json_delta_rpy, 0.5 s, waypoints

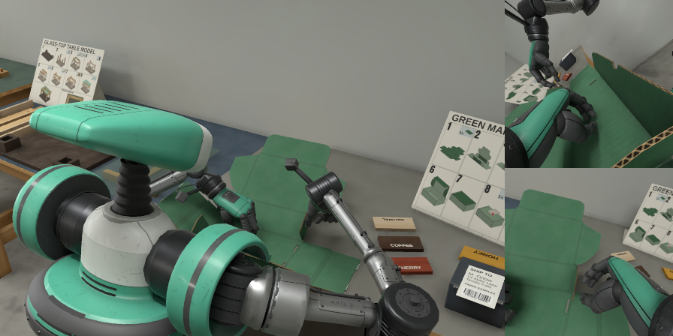R 544 -131 893, 3 40 -91, 99 -13 -3, 17, tips 15 31 124, 24 63 125, 6 63 125, -10 40 66, -22 39 60. L 468 34 820, 6 -20 -98, -3 98 -21, 8, tips 17 -37 124, 24 -60 125, 7 -59 125, -10 -40 66, -21 -39 59. Base. Camera -417 -610 1629, 72 50 -48, 56 -83 -2

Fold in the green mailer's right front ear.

{"right": {"position": {"x": -38.5, "y": -34.3, "z": 17.6}, "rotation": {"roll": -17.6, "pitch": -20.4, "yaw": 44.0}, "grip": 0.38, "thumb": {"thumb_x": -0.1, "thumb_y": -11.9, "thumb_z": 0.0}, "index": {"index_x": 0.0, "index_y": 12.4, "index_z": 0.0}, "middle": {"middle_x": 0.0, "middle_y": 11.5, "middle_z": 0.0}, "ring": {"ring_x": 0.0, "ring_y": 0.1, "ring_z": -0.3}, "little": {"little_x": 0.1, "little_y": 0.0, "little_z": 0.1}}, "left": {"position": {"x": -1.8, "y": -0.9, "z": -6.5}, "rotation": {"roll": -0.2, "pitch": 1.2, "yaw": -0.2}, "grip": 0.14, "thumb": {"thumb_x": 1.9, "thumb_y": 6.4, "thumb_z": 2.1}, "index": {"index_x": 0.0, "index_y": 0.8, "index_z": 0.0}, "ring": {"ring_x": 0.0, "ring_y": 0.0, "ring_z": 0.1}, "little": {"little_x": 0.2, "little_y": 0.0, "little_z": 0.1}}, "base": {"forward": 0.2, "left": 0.1, "turn_left": 0.0}}
